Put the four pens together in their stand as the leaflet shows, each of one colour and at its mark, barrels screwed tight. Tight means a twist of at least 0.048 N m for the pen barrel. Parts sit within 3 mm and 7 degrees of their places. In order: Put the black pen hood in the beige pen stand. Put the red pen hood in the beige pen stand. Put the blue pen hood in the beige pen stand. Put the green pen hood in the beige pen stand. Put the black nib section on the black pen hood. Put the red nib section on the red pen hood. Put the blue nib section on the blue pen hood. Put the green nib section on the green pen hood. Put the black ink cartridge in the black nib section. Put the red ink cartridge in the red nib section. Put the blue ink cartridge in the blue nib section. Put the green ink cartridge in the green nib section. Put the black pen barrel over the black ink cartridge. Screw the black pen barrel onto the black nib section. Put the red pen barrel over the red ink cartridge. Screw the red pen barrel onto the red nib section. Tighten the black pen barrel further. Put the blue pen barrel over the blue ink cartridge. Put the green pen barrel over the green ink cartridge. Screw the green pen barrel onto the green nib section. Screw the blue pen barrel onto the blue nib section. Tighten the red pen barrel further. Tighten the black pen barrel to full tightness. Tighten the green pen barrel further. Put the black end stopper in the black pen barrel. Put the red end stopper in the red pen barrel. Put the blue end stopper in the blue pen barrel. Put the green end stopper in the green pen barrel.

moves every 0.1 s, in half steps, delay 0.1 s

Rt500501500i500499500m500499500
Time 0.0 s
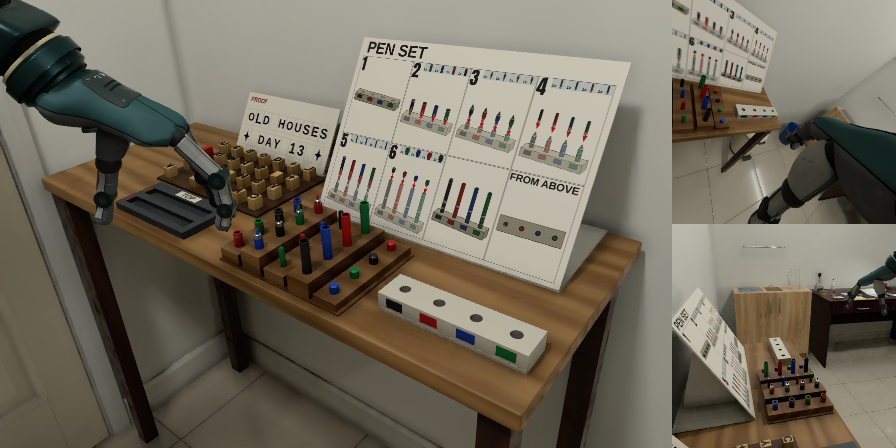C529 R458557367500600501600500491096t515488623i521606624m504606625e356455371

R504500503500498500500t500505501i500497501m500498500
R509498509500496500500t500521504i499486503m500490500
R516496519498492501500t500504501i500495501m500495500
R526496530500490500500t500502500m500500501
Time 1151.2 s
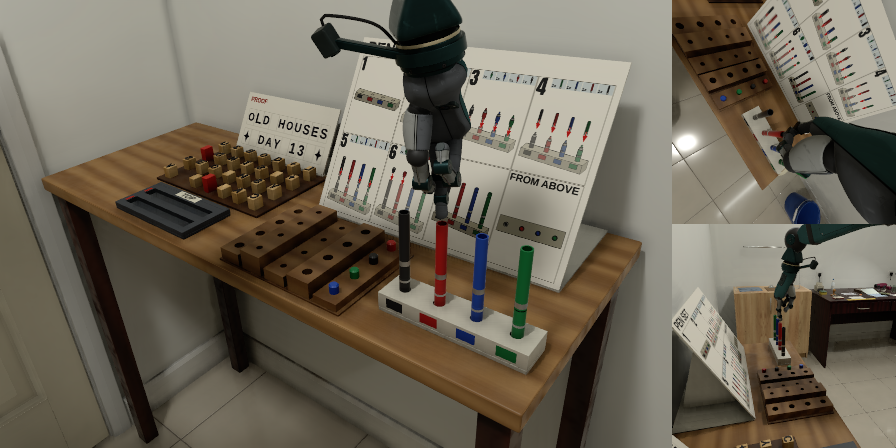C529 R523565378498583445538552577000t533578595i529610622m505540564e430489376

R537494511477390498500
R533496517477390498500
R527496524477390498500
R524496531479390497500
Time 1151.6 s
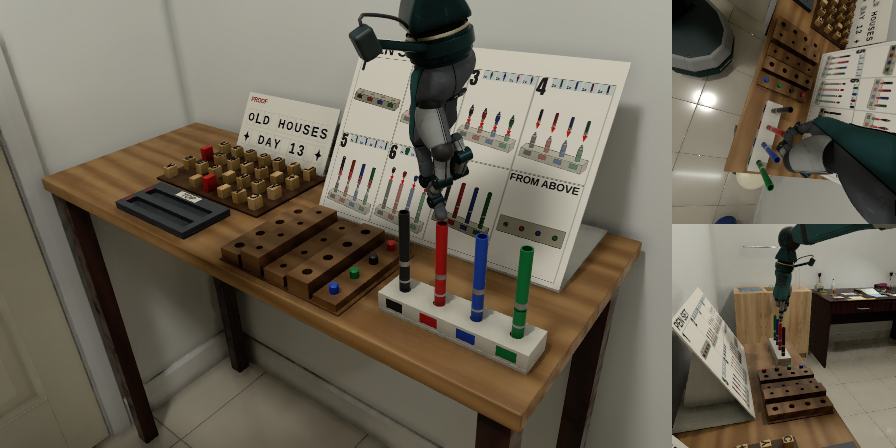C529 R532563381544574448476565572000t533578595i528610622m505540564e432493379

R518496536479390497500
R511498537479394497500
R503500530483412497500
R497502521488436497500
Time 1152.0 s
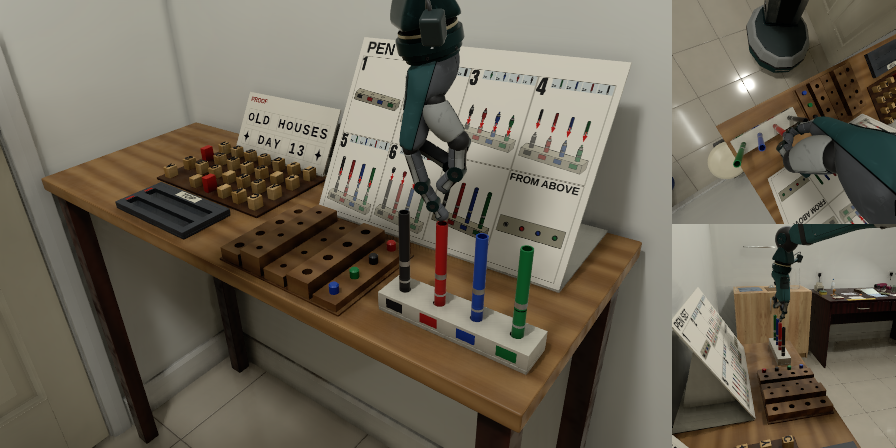C529 R537562390573567484438574527000t533578595i528610622m505540564e431492381

R496500511493464499500
hold
R500500500
hold
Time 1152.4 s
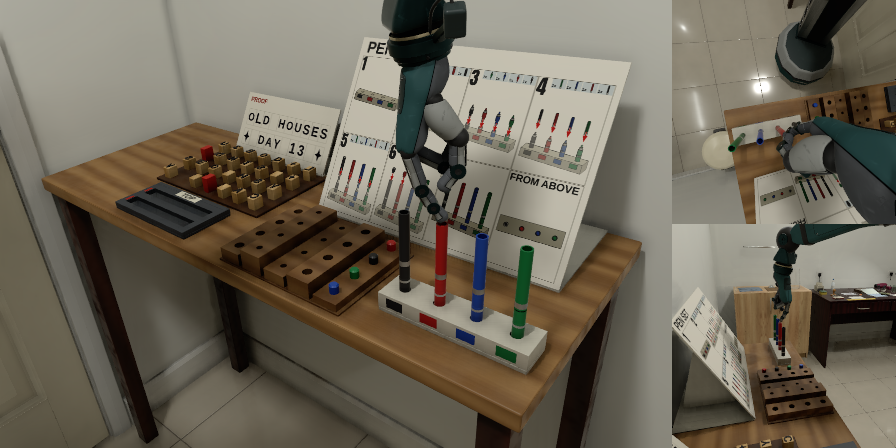C529 R536562392575566497434575509000t533578595i529610622m505540564e430490382

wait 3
R501502502
R502504504
R502506504
R501508502
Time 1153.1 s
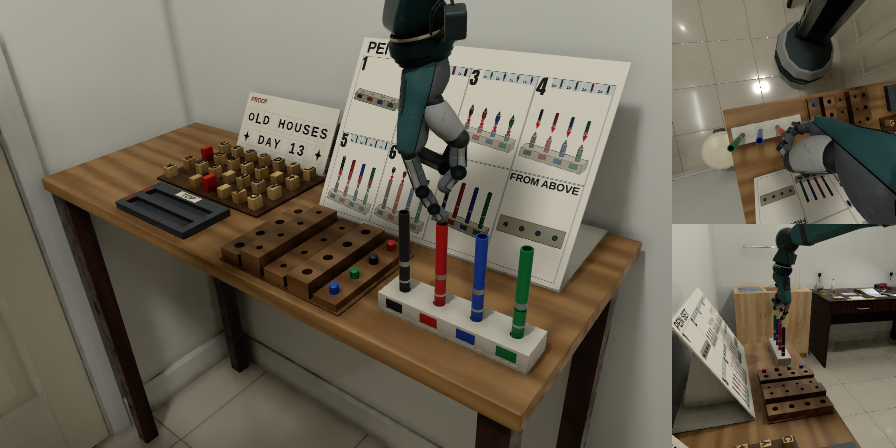C529 R537563393575566497434575509000t533578595i529610622m505540564e430491382

R500508500
R500508500
R500506500
R500506500
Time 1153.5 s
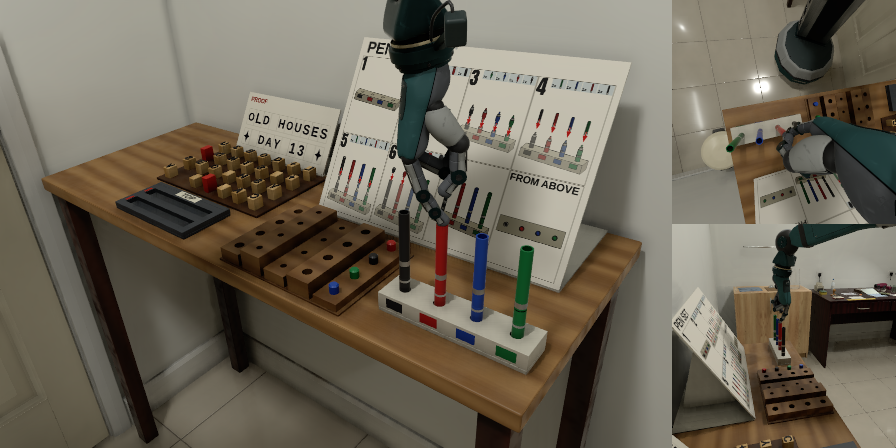C529 R537564393575566497434575509000t533578595i528608622m505540564e431491382

R502508499i501502499
hold
R497508499i501504498
R495510498i501505498
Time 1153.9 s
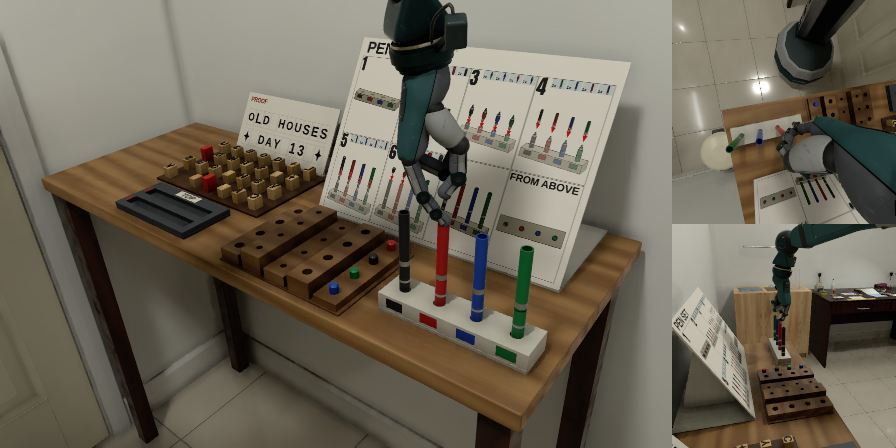C529 R537565393575566497434575509000t533578595i529606623m505540564e431492382

R489510496i501507497
R487510495
R486512494
R484512494
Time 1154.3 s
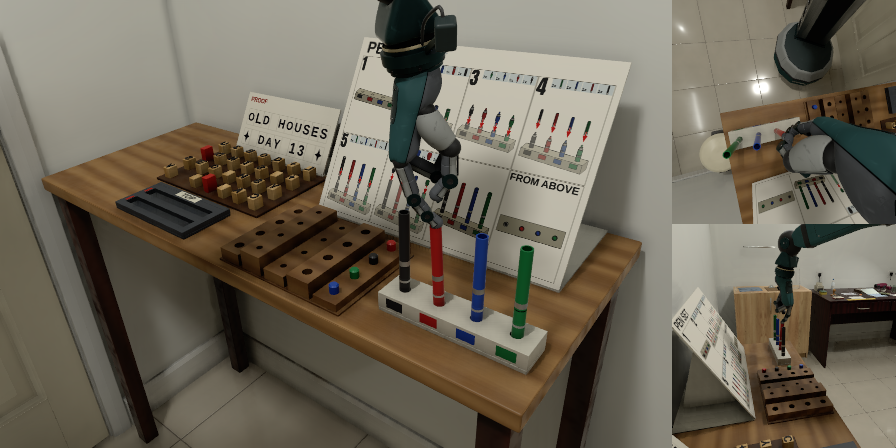C529 R534565392575566497434575509000t533578595i529606622m505540564e429489382

R484514494
R487514495i500508497
R491512495
R496512495i501510497
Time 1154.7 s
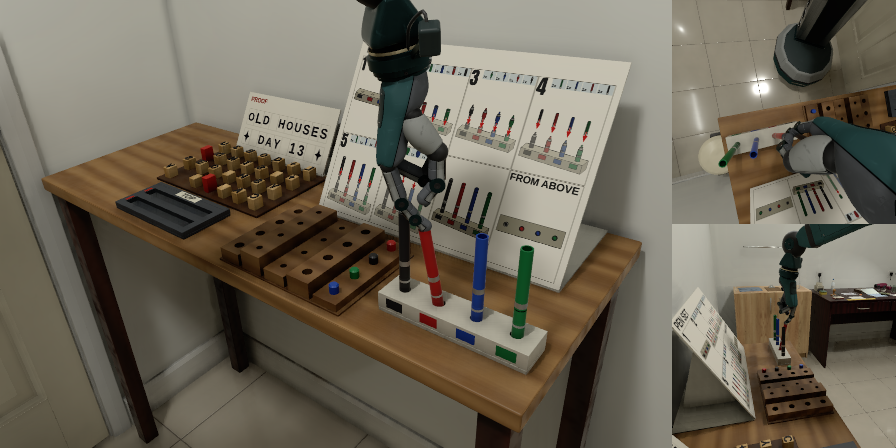C529 R531566391575566497434575509000t533578595i528604622m505540564e427486381

hold
Ri503513496
Ri504514495
Ri504515495
Ri505516494
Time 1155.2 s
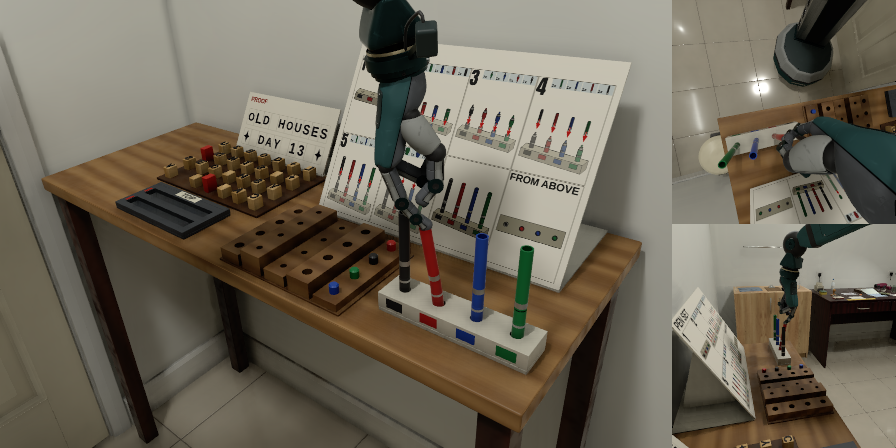C529 R530566391575566497434575509000t533578595i526602624m505540564e426485381

Ri505516494
Ri506520491
Ri506521491
R499514494502504499500i506521490
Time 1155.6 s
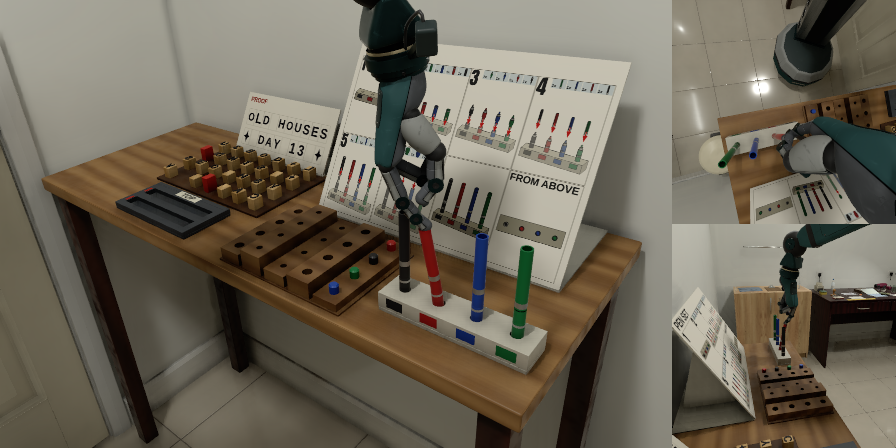C529 R530565391575566497434575509000t533578595i527604624m505540564e426485381

R498514487504522500500i506520490
R498516479507540501500i506520489
R498518472510550502500
R495520471510554502500i507519488
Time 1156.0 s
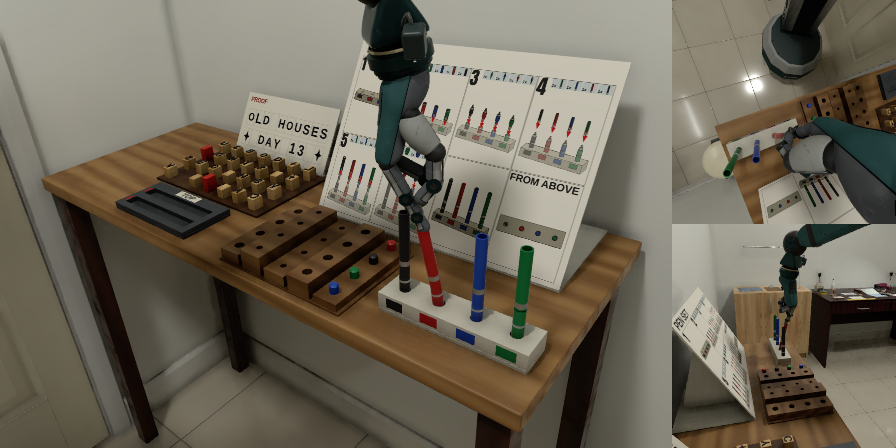C529 R530565388572567482439574528000t533578595i527608624m505540564e427486380

R494520470510554502500i507519488
R491522469510554502500i508519488
R491522467510554502500i508519487
R489522468510554502500i509519487
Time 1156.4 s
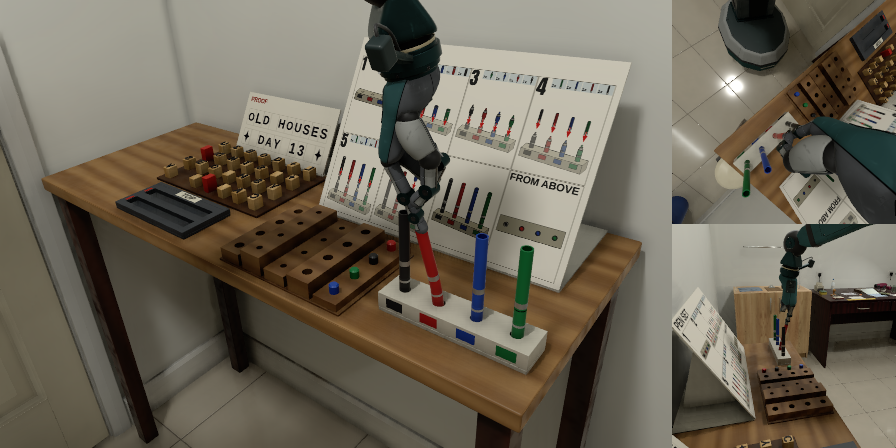C529 R529566384563569464452571552000t533578595i527608623m505540564e427487380

R487524469510554502500i509519486
R485526469510554502500i510517487
R485526469510554502500
R484524468510552502500i510513491
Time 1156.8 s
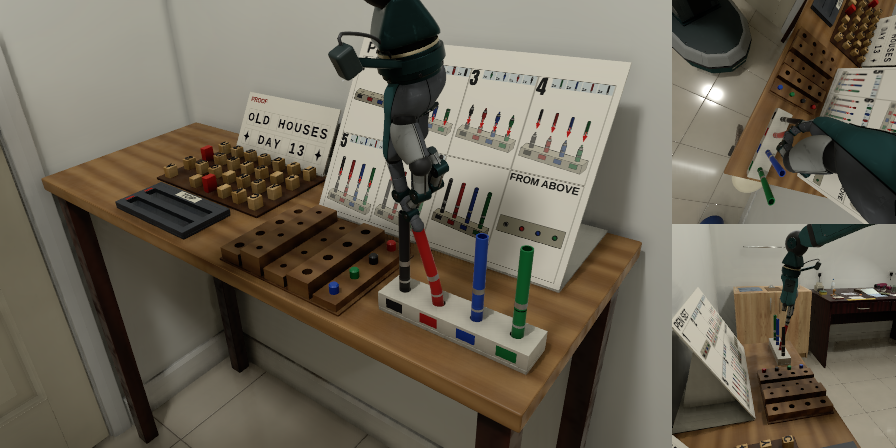C529 R526566380544573448477565572000t533578595i527612618m505540564e427487378

R482522469510552502500i510512493
R481522469510552502500i511511494
R478522473510552502500i511509496
R479522475509548505500
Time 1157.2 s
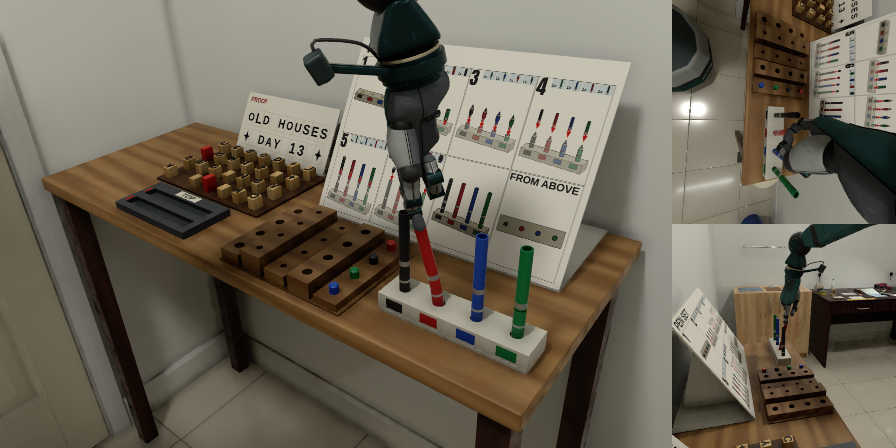C529 R522567376522578442507558581000t533578595i528615616m505540564e427486377

R485522478504530505500i510507497
Ri510506498
R496520482i510505498
Ri509505498
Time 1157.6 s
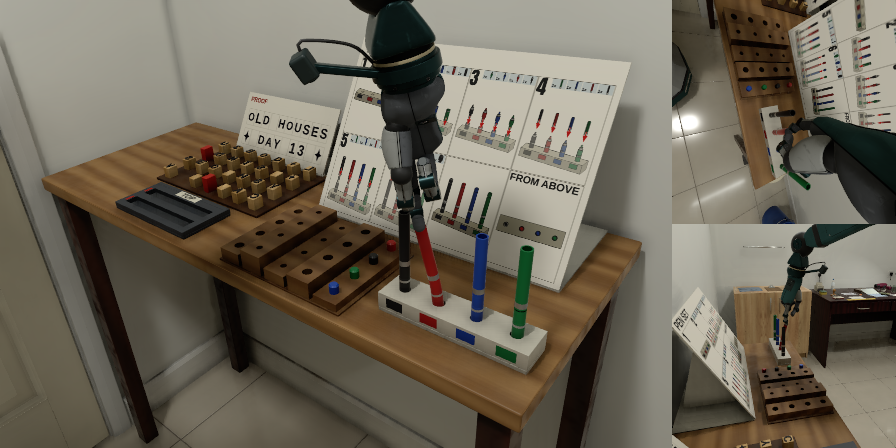C529 R520568376511581442523555580000t533578595i530615617m505540564e426485376

Ri509505498
Ri508505498
Ri508504498
Ri508504498
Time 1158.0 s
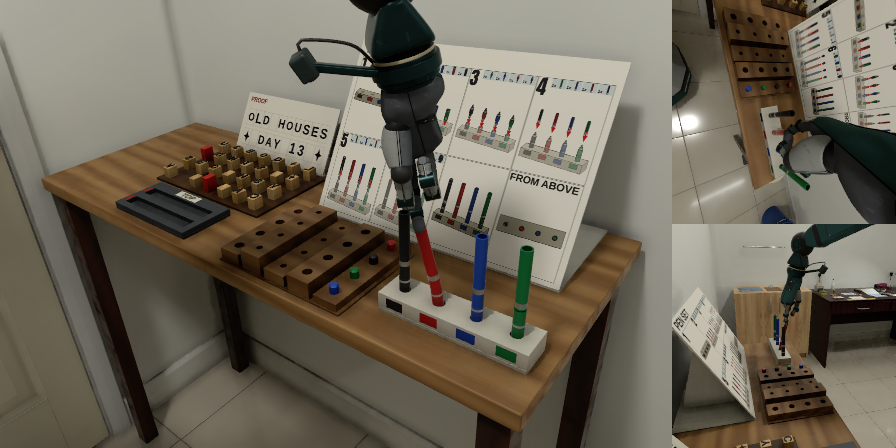C529 R520568376511581442523555580000t533578595i530613619m505540564e426485376

hold
R494520478498500505500i508506497
R487522477503518505500i508505498
R480526477507538505500i508504498
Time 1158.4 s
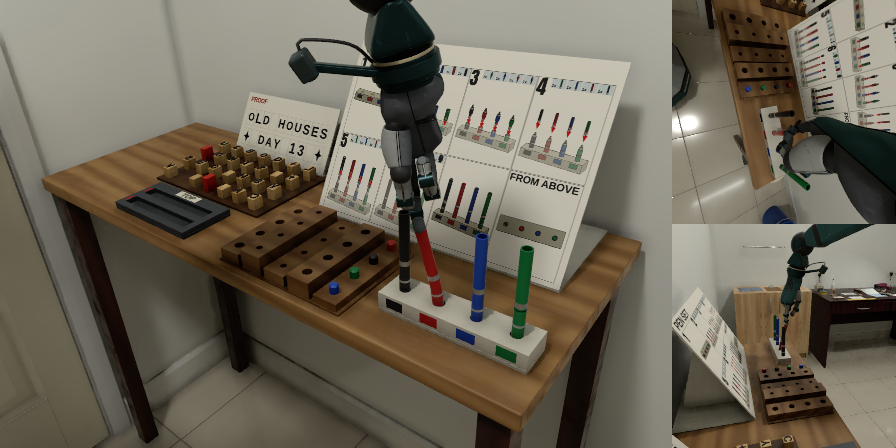C529 R519568376510581442525554580000t533578595i530613620m505540564e426484376

R475528476510550506500i507503498
R474528479510552506500
R475530481510552506500
R474530484510552506500i506501499
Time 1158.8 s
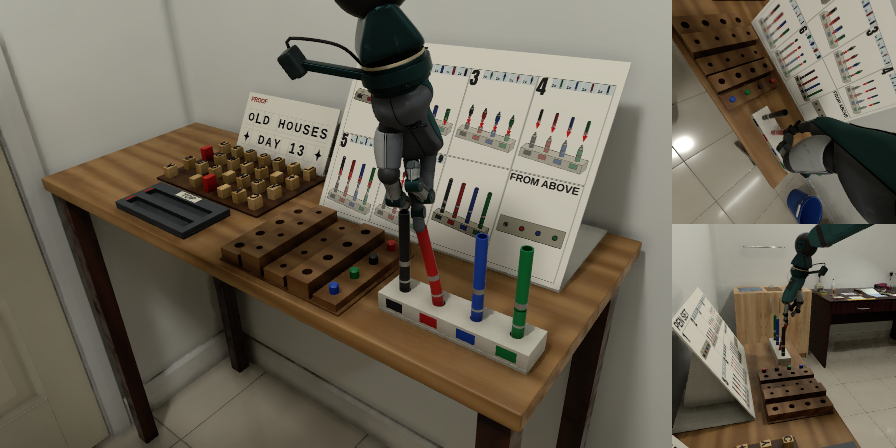C529 R514569377488586451556547568000t533578595i531614619m505540564e424482375

R473530486511552508500
R474528488511554508500
R475528490512554510500
R477528493512554510500i504499501
